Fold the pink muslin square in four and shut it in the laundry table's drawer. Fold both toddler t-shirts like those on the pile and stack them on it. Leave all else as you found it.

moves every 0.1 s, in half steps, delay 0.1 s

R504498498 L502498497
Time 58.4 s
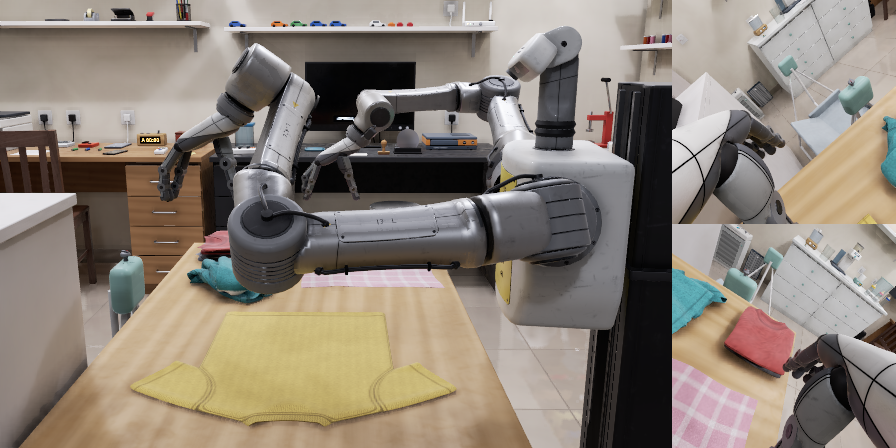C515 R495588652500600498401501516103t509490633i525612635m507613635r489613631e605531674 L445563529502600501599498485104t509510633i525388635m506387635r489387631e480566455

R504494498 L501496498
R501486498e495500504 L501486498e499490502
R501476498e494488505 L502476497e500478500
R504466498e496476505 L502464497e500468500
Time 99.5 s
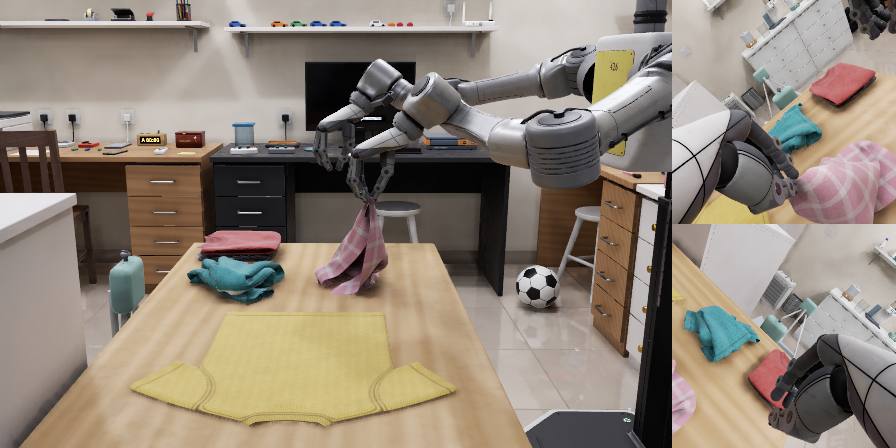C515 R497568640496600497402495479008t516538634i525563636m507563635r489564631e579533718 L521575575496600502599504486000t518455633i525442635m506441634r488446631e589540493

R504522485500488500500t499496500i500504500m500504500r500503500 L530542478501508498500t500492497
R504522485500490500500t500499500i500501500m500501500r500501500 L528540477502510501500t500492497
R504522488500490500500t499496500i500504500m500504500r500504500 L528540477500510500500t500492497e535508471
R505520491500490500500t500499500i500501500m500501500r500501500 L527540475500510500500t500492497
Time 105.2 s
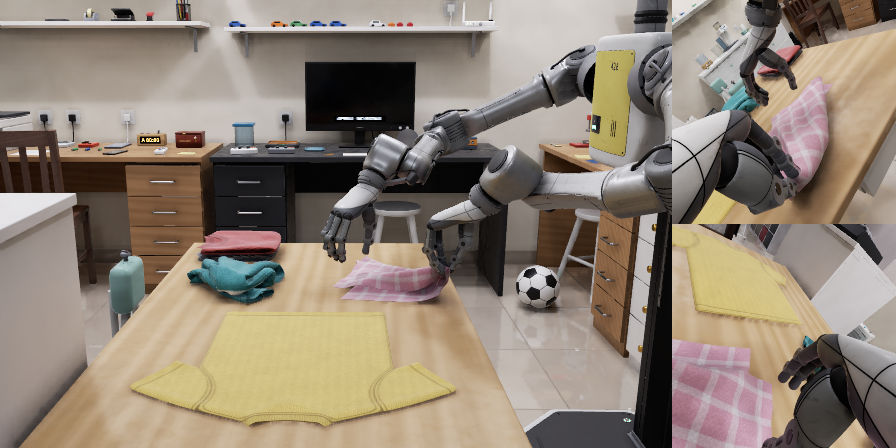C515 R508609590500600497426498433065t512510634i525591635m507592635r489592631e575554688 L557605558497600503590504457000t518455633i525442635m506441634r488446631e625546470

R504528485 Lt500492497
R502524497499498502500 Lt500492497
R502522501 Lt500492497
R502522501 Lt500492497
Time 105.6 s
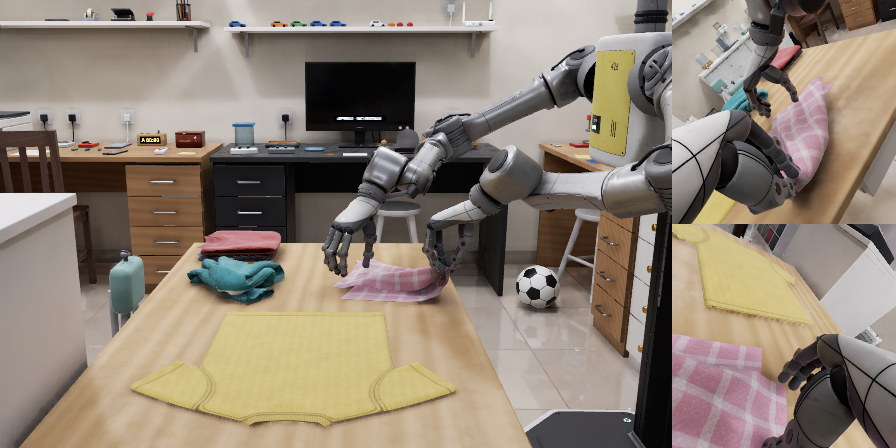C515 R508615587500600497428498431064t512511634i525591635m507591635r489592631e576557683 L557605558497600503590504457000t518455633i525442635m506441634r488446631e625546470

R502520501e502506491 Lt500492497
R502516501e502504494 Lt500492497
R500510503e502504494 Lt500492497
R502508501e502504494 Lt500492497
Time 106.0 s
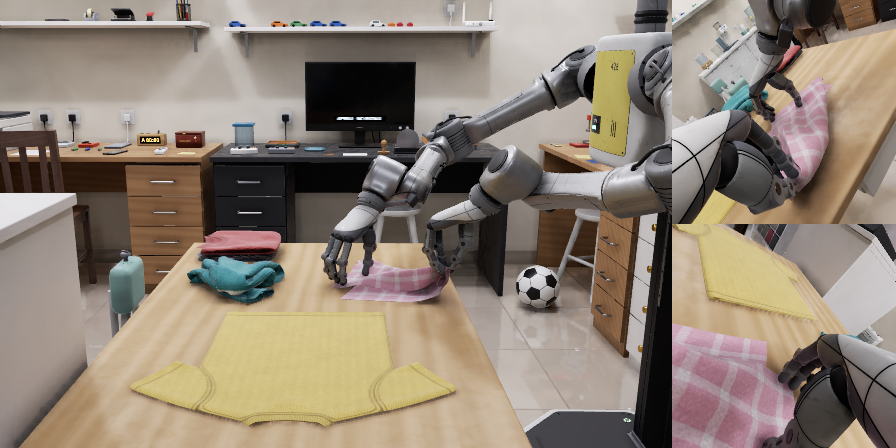C515 R508620587499600497428498431064t512511634i525591635m507591635r489592631e577559682 L557605558497600503590504457000t518455633i525442635m506441634r488446631e625546470

Lt500492497
Lt500492497
Lt500492497
Rt500502501 Lt500492497
R503504502r500496500 Lt500492497
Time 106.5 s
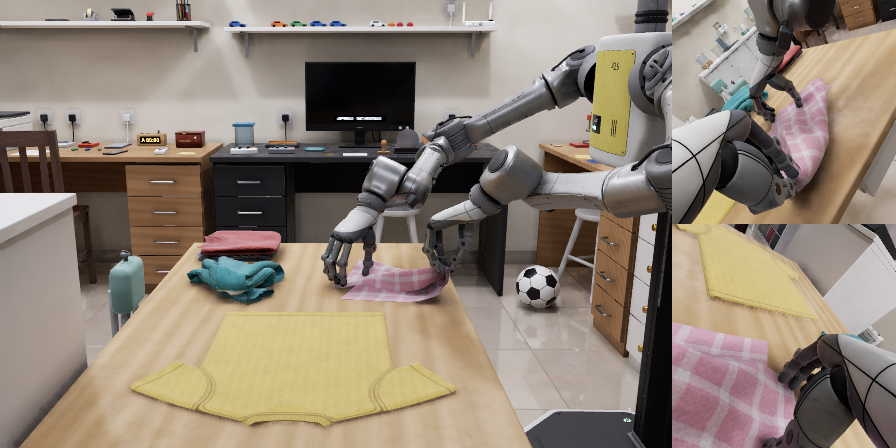C515 R508620587500600497428498431064t512510634i525591635m507591635r489592631e576558681 L557605558497600503590504457000t518455633i525442635m506441634r488446631e625546470

Rt500507500i500497500m500498500r500494500 Lt500492497
R504506505t501512499i499494500m500497500 Lt500492497
Rt501516498i499492499m500496499 Lt500492497
Rt501516498i500492499m500495499r500497500 Lt500492497
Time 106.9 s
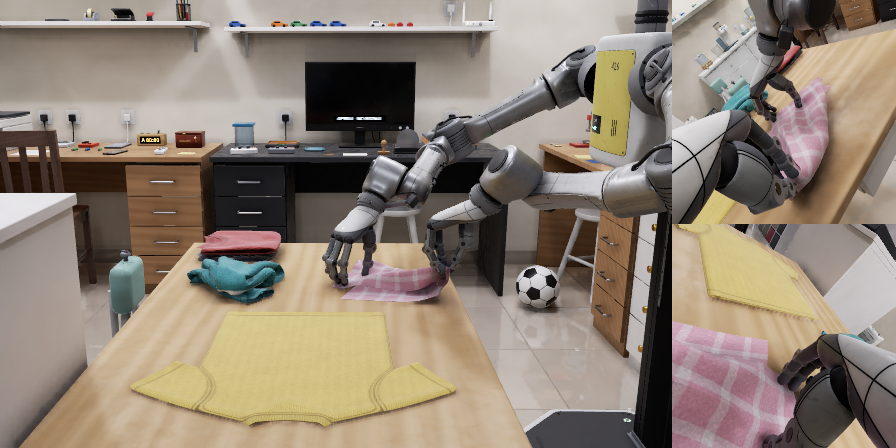C515 R509620587500600498428498431056t513515634i524586635m507589635r489586631e576558682 L557605558497600503590504457000t518455633i525442635m506441634r488446631e625546470

Rt500510499m500495499r500495500 Lt500492497
Rt500507500i500495500m500495500r500494500 Lt500492497
Rt499503500i500498500r500495500 Lt500492497
Rt500506500i500496500m500496501r500496500 Lt500492497
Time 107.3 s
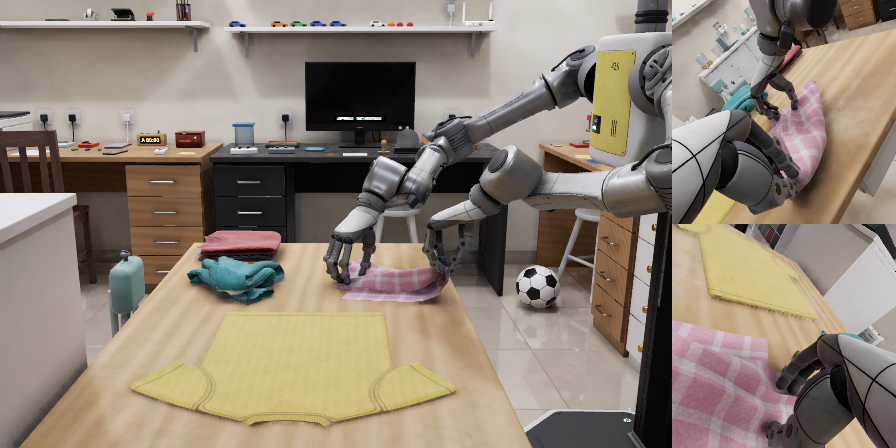C515 R509620587500600497428498431038t515526633i524579635m507583634r489581631e577559682 L557605558497600503590504457000t518455633i525442635m506441634r488446631e625546470

R503504502t499503500i500498500r500496500 Lt500492497
Rt500508499i500495500m500496500 Lt500492497
R505504504t500507499i500496499m500496499r500496500 Lt500492497
Rt500508498i500495499m500495499 Lt500492497
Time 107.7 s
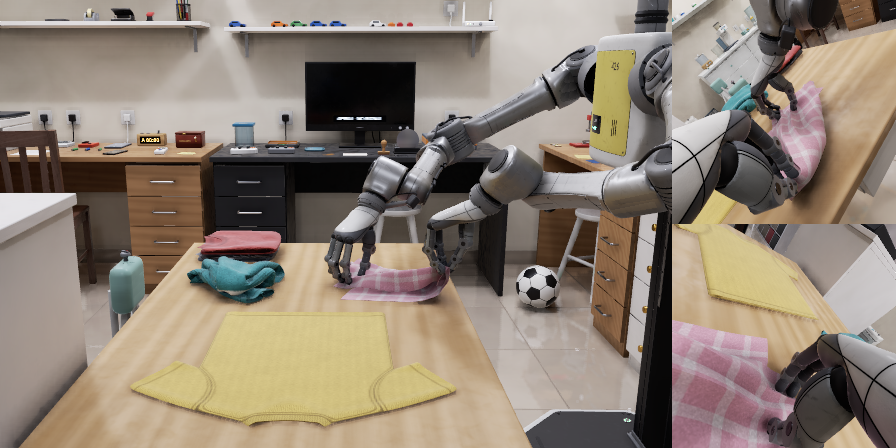C515 R509620587500600497428498431030t515531632i525575635m507579635r489576631e577559682 L557605558497600503590504457000t518455633i525442635m506441634r488446631e625546470

R505502504t500507499i500495500m500496500r500496500 Lt500492497
Rt499504500i500497500m500497500 Lt500492497
Rt499501501r500497500 Lt500492497
Rt499498501m500498500r500497500 Lt500492497
Rt499498501r500497500 Lt500492497
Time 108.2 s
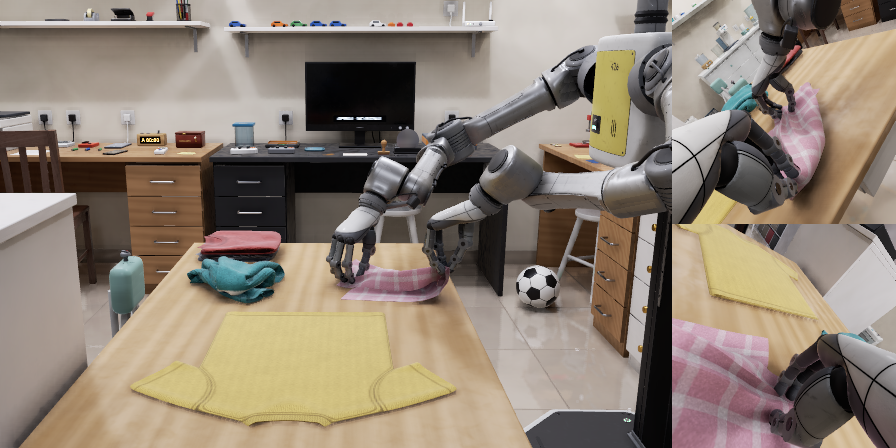C515 R509620588499600497428497431018t517538632i524570634m506574634r489571631e577559683 L557605558497600503590504457000t518455633i525442635m506441634r488446631e625546470

R502502504t499498501i500500501 Lt500492497
Rt499502500i500497500m500498500r500498500 Lt500492497
Rt500505499i500495500m500497500 Lt500492497
R504502505t500506499i500495499m500496500r500498500 Lt500492497
Rt500506498i499496499r500498500 Lt500492497
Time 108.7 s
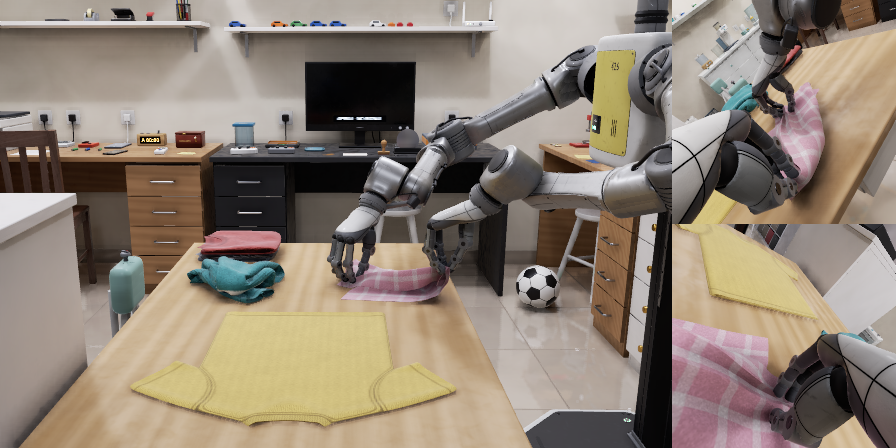C515 R509620588499600497428497431012t517540632i525566634m506570634r489568631e577559683 L557605558497600503590504457000t518455633i525442635m506441634r488446631e625546470

R505502504t499505499i499497499m500497499r500497500 Lt500492497
Rt499503500i500497500m500497500 Lt500492497
Rt499502500r500498500 Lt500492497
Rt499503499m500498500r500498500 Lt500492497
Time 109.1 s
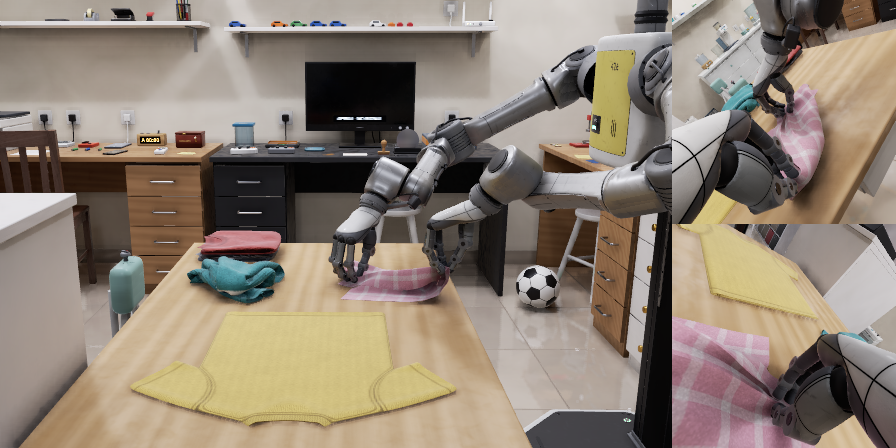C515 R509621588499600497428497431004t518545631i524563634m506567634r489565631e577560684 L557605558497600503590504457000t518455633i525442635m506441634r488446631e625546470

R504502505t499504499i500497499m500497500r500497500 Lt500492497
Rt499504499 Lt500492497
Rt499504499i499497499 Lt500492497
Rt499504499i499496499r500499500 Lt500492497
Rt499504499m500498499 Lt500492497
Rt499504499 Lt500492497
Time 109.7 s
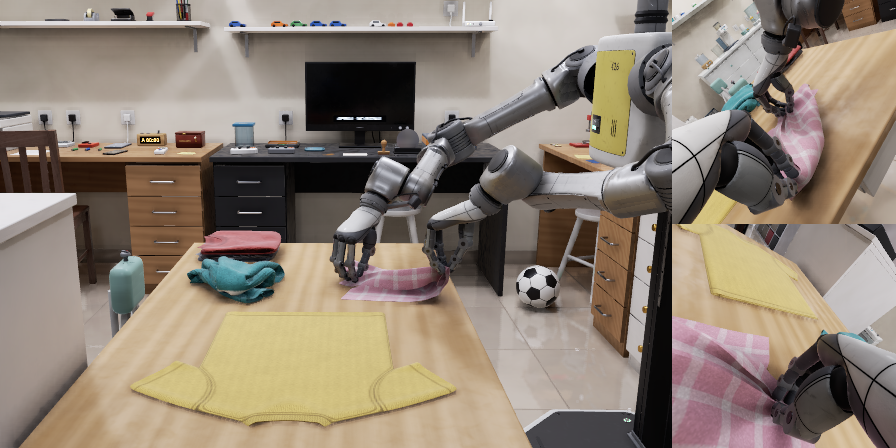C515 R510621588499600497428497431002t518545631i524562634m506565634r489562631e577560684 L557605558497600503590504457000t518455633i525442635m506441634r488446631e625546470

Rt499504499m500498500r500499500 Lt500492497
Rt499504499i500495499m500498500 Lt500492497
Rt499504499 Lt500492497
Rt500505498m500497499r500499500 Lt500492497
R502502501t500506498 Lt500492497
Rt500506498i499495498 Lt500492497
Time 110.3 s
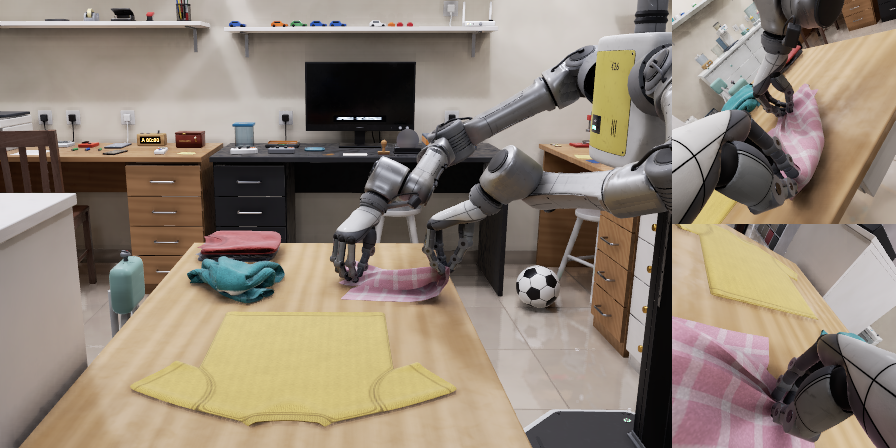C515 R510620588499600497428497431001t518545632i525562634m507564634r489560631e577560684 L557605558497600503590504457000t518455633i525442635m506441634r488446631e625546470

R503500502t500506498 Lt500492497
Rt500506498 Lt500492497
R502498504t500505498i499495499 Lt500492497
R502494504t500505498 Lt500492497
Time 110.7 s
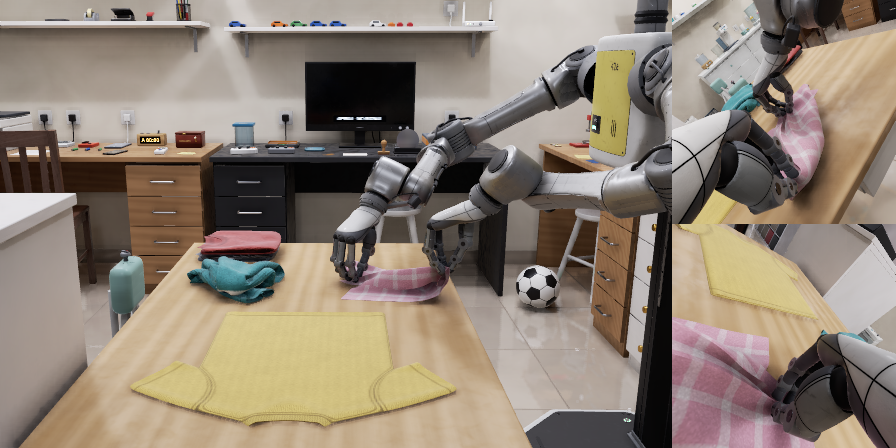C515 R510620588499600497428497431000t518546632i524562634m507563634r489560631e577560684 L557605558497600503590504457000t518455633i525442635m506441634r488446631e625546470

R502490504t500505498 Lt500492497
R503484502t500506498r500499500 Lt500492497
R505478504t500506498 Lt500492497
R506474505t500506498m500497499 Lt500492497
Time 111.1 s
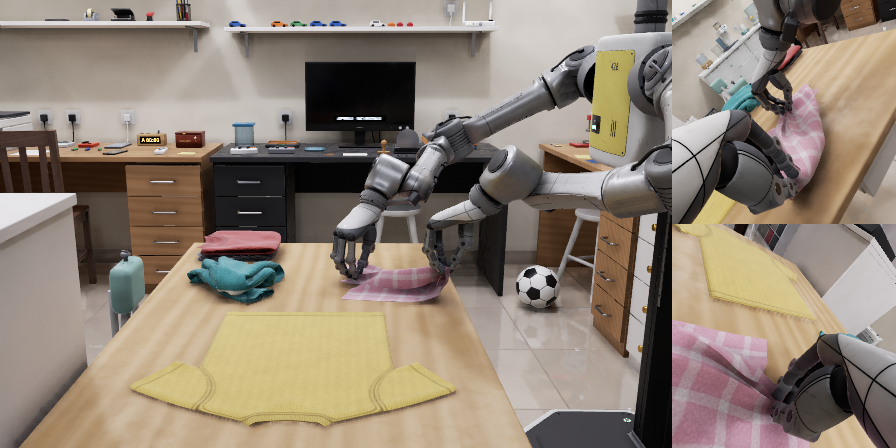C515 R510618589499600497428497431000t518545632i524561634m507563634r489559631e577559684 L557605558497600503590504457000t518455633i525442635m506441634r488446631e625546470

R506472505t500506498i500495498 Lt500492497
R508472503t500506498 Lt500492497
R506472505t500507498 Lt500492497
R505476504t500507498 Lt500492497
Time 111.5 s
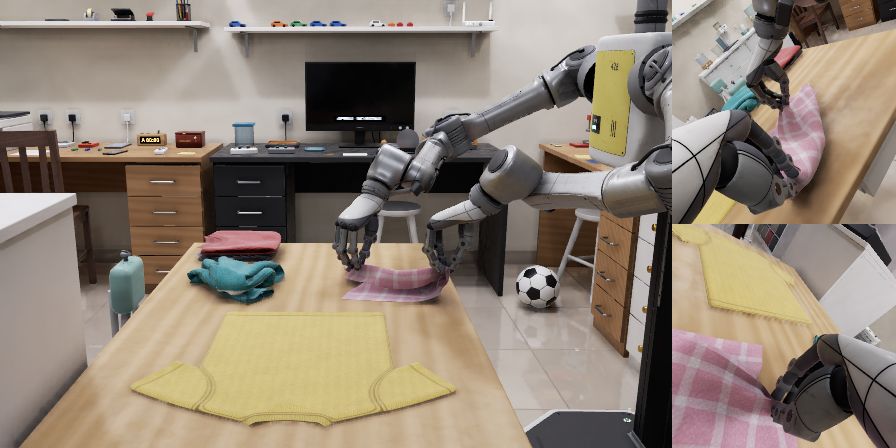C515 R511613589499600497428497431000t518545632i525561634m507562634r489559631e576557687 L557605558497600503590504457000t518455633i525442635m506441634r488446631e625546470

R503480502t500507498 Lt500492497
R503486502t500507497i499494498r500499500 Lt500492497
Rt500507497 Lt500492497
R502498501t500507497 Lt500492497
